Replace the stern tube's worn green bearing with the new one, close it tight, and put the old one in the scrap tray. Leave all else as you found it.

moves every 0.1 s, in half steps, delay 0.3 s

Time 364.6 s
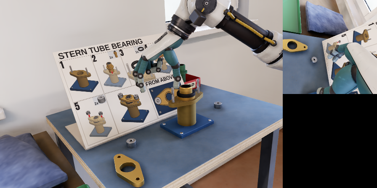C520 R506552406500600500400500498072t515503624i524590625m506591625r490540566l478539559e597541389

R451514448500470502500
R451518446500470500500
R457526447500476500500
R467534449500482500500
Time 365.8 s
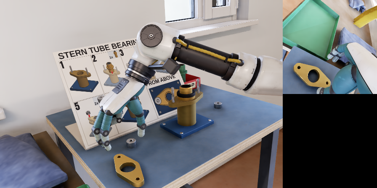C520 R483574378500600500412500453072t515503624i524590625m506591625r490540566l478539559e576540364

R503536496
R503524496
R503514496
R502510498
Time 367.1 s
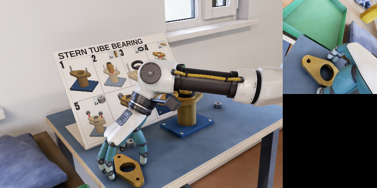C520 R483592377500600500412500453072t515503624i524590625m506591625r490540566l478539559e578540364

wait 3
Rt500506500i500495500m500495500
hold
Rt500505500i500495500m500495500
Rt500505500i500495500m500495500
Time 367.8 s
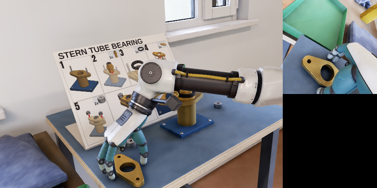C520 R484591377500600500412500453072t515503624i524590625m506590625r490540566l478539559e578541364

Rt500505500i500495500m500495500
Rt499500500i500495500m500495500
Rt500499500i500495500m500495500
Ri499500500m500498500
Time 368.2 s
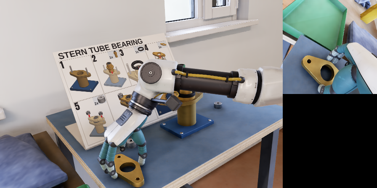C520 R484591377500600500412500453058t515510624i524583625m506583626r490540566l478539559e578541364

Rt500511500i500497500m500497499r500500499l501500499
Rt501522498i499492499m500493498r500500497l501500497
Rt502529495i499488498m500489497
Ri499488498m500488497r500500497l501500497
R500496498t501527495i499486498m500486497r500500497
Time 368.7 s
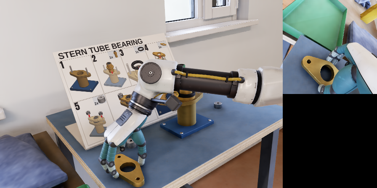C520 R484591377500600500412500453055t515510624i523580625m506579626r490540566l479539559e578541364

Rr500500497l500500498
Rr500500497l500500498
hold
Rr500501497l500501498
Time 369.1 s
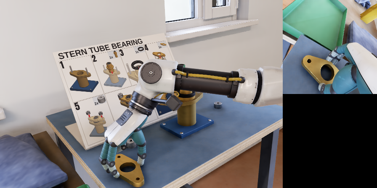C520 R484591377500600500412500453052t515512624i524579625m506579625r490540561l479539555e578541364

R500494498
R500488498
R500478498r499501499l500501499
R500468498
R502458498
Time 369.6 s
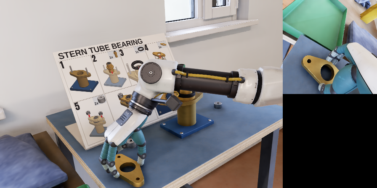C520 R484591377500600500412500453052t515512625i524579625m506579625r490541558l479540552e578541364

R502444498t502527495r500501499l500501499
R502436498
R502436498
R505438505500502500500
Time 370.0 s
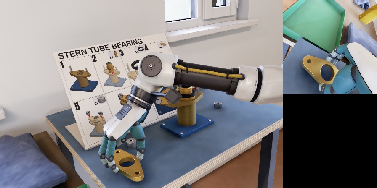C520 R484588377500600500412500453052t515512625i524579625m506579625r490541557l478541552e578541364

R510438514500506500500
R517440525500510500500
R521444535500512500500
R526450540500514500500
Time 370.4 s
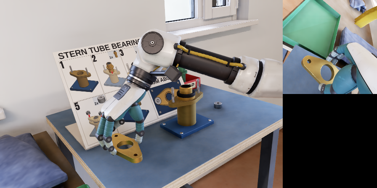C520 R484576377500600500412500453052t515512625i524579625m506579625r490542556l478542551e577540364

R530454543500516500500
R532456545500518500500
R530456545500518498500
R532458545500520498500
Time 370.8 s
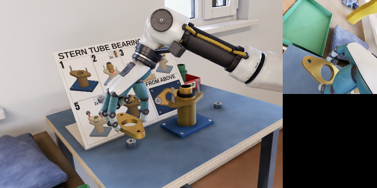C520 R488564385499600500408500461052t515512625i524579625m506579625r490542556l478542551e579541369

R534460545500524500500
R536466542500528500500
R537476538502532500500
R537484534502534500500
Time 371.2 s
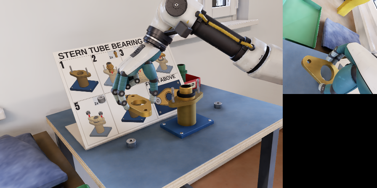C520 R494556395500600500404500474052t515512625i524579625m506579625r490542556l478542551e584541378

R536488532500534500500
R534490531500534500500
R534492531500534500500
R534492531500534498500
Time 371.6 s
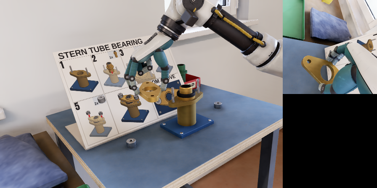C520 R502551404500600500400500496052t515512625i524579625m506579625r490542556l478542551e592542385

R536490532500536498500
R534490529502536500500
R534492531502534500500t503527495r500501500
R532490531500532500500
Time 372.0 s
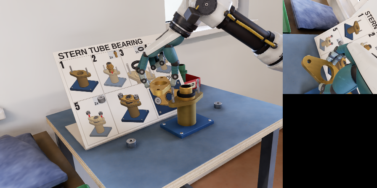C520 R509550411500600500402500521052t515512625i524579625m506579625r490542556l478542551e600542390

R534492531500534498500
R532492531500534498500
R532492531500534500500
R530494529502534500500
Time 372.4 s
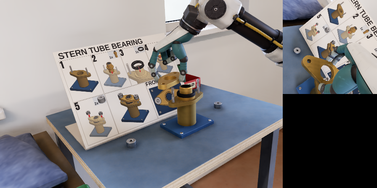C520 R516549418500600500410500544052t516512625i524579625m506579625r490543556l478542551e606541394

R527498524502534500500
R523500522500534498500
R523502520500532498500
R518504515500526500500
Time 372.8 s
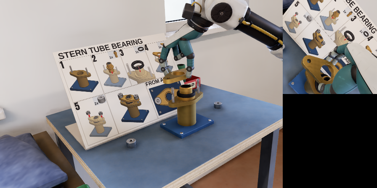C520 R523549425500600500424500565052t516512625i524579625m506579625r490543556l478542551e611539398

R511508508500516500500
R506510501500508498500
R503510496
R499510496
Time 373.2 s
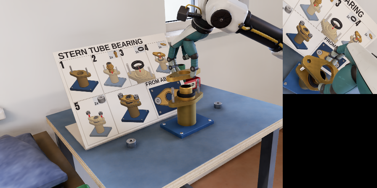C520 R527550429500600500439500579052t516512625i524579625m506579625r490543556l478542551e613539398

R498508498502500500500
R498504498
hold
R498496498
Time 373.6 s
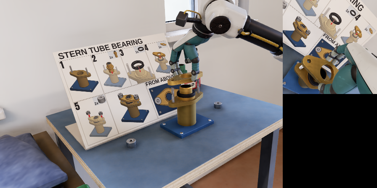C520 R528553430501600500444501583052t516512625i524579625m506579625r490543556l478542551e613539396

hold
hold
hold
hold
R499496496
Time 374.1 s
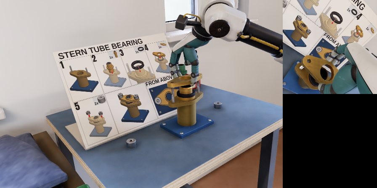C520 R528555430501600500444500583052t516512625i524579625m506579625r490543556l478542551e614540395

Rt501527495
hold
hold
R500496498
R502498500
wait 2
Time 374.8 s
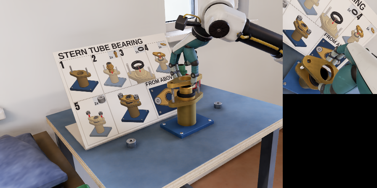C520 R528555430501600500444500583052t516512625i524579625m506579625r490543556l478542551e613540395

hold
R501498496
hold
R500500498
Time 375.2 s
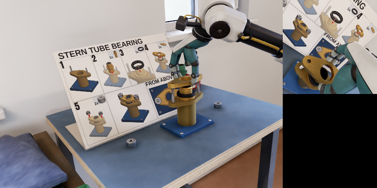C520 R528555430500600500444500583052t516512625i524579625m506579625r490543556l478542551e614540396

R500500498
hold
R501498496
R499498496
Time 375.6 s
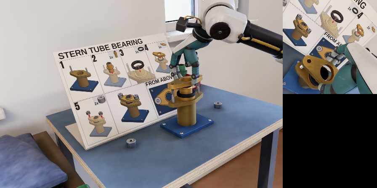C520 R528556430500600500444500583052t516512625i524579625m506579625r490543556l478542551e614540395

R499498496
R498498498
R500498498
R500498498
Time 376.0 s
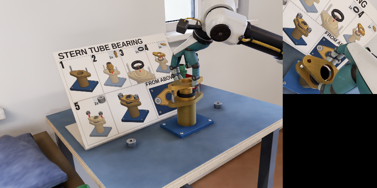C520 R529557430501600500444500583052t516512625i524579625m506579626r490543556l478542551e615540395

Rt500527494
hold
hold
R498498498
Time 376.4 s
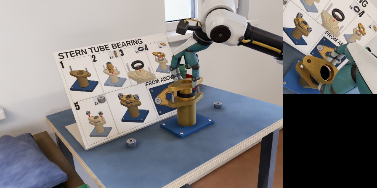C520 R529558430500600500444500583052t516512625i524579625m506579626r490543556l478542551e615540394

R498500498
R498502498
R500502498
R500502498
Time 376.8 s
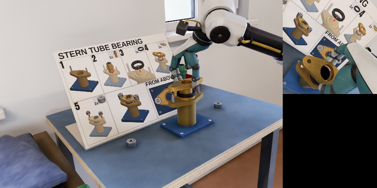C520 R528558430501600500444500583052t515512624i524579625m506579626r490543556l478542551e615540394

R500502498
R500504498
R498502498
hold
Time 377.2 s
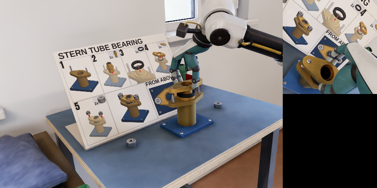C520 R528559430501600500444500583052t515512624i524579625m506579626r490543556l478542551e615540394

R500496498
hold
hold
R500498498
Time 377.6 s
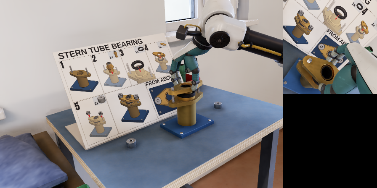C520 R528561430501600500444500583052t515512624i524579625m506579626r490543556l478542551e616541393

R500500498
R501502496
R501502496
R500502498
R500502498
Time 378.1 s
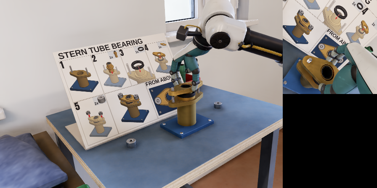C520 R528561430500600500444500583052t515512624i524579625m506579626r490543556l478542551e616541393

R500502498
R501500496
R501500496
hold
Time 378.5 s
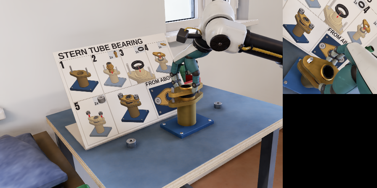C520 R529562430500600500444500583052t515512624i524579625m506579626r490543556l478542551e616541392

hold
Rt501514499i499493500m500493499
R500498498t500499500i500499500m500499500
R500496498t500498500i500502500m500502500
Rt500496500i500504500m500504500
Rt500491500i500510500m500510500r500499502l500499501
Ri500510500m500509500r500498504l501497503
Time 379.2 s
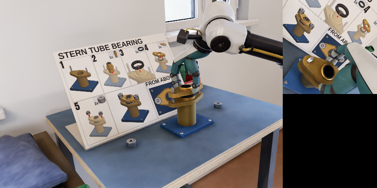C520 R529563430500600501444500583054t515511624i524580626m506580626r490543556l478542551e616541392

Rt500496500i499505500r500499503l501498505
Rm500501500r500499506
R498496500l500500502
R498484500r500499505l500500502
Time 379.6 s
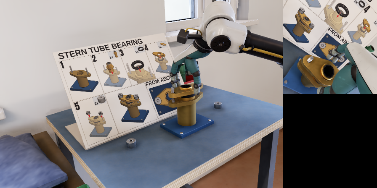C520 R529563430501600500444500583071t515503624i524590626m506589626r490542558l478540552e617541392

R498472498r500500502
R499464496m500500499r500500502l500500502
R499466496
R498478498l501500502
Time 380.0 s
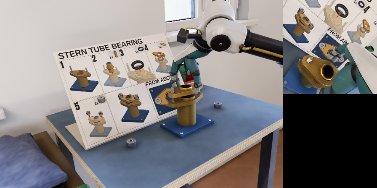C520 R529562430501600500444500583073t515503624i523591626m506590626r490540564l478539556e616541393

hold
R500496498
hold
R498496498500498500500t500507500i500495500m500494500
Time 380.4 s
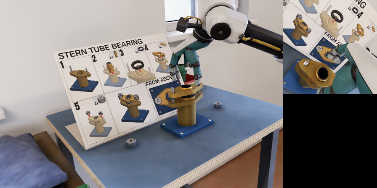C520 R529556430500600500444500583073t515503624i523591626m506590625r490540566l478539559e615540395

R495484495500488502500t500513500i500489500m500488500
R491472495500474502500t500512500i500489500m500488500
R487468492500466500500t500510500i500489500m500494500
R484470487500464500500t500503500i500495500m500495500
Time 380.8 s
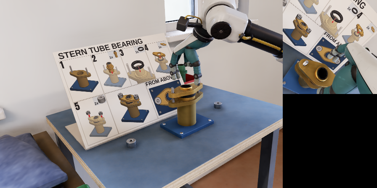C520 R529556430500600500443500582070t515504624i523589626m506589625r490540566l479539559e615540396

R478480485500462500500t500502500i500496500
R474490482500462500500m500499500
R470496481498462500500t500510499i500493499m500496499r500500498l500500499
R470498481498462500500t500504500i500497500m500498500r500500499l500500501
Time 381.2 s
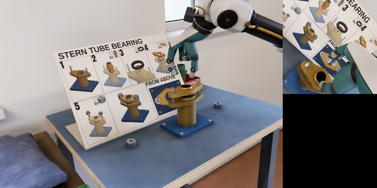C520 R526550429500600500427500568044t515517624i523576626m506577625r490540566l479539559e618535405

R470498483500462502500t500499500i500502500m500500501l500500501
R470498481500462502500r500500501
R470498481500462500500m500501500
R472498482500462500500
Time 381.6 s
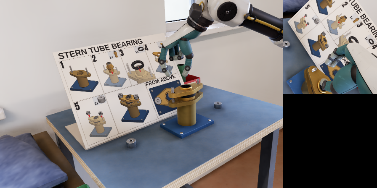C520 R521549426500600500411500546033t515523624i523571625m506573624r490540565l479539559e617532410

R472498482500462500500
R470498481500462502500
R471500479500462502500
R471500479500462500500
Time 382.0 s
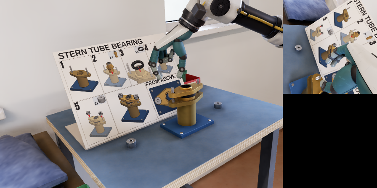C520 R515550422500600500402500519040t515519624i523575625m506574625r490540566l479539560e613531412

R470500481500462500500
R468500481500462500500
R467504479500462500500
R467506477500462500500
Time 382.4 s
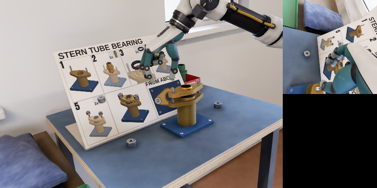C520 R509550419500600500400500492040t515519624i523575625m506575625r490540566l479539560e606531412

R465510477500462500500
R465512477500462500500
R463512476500462500500
R463512476500462500500
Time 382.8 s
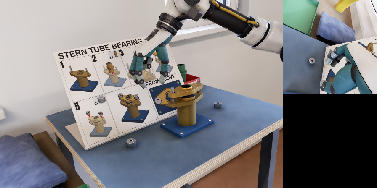C520 R502551415500600500407500464040t515519624i523575625m506575625r490540566l479539560e596532409

R463514478500462500500
R465518479500462500500
R467532479500464502500
R470546481500466502500
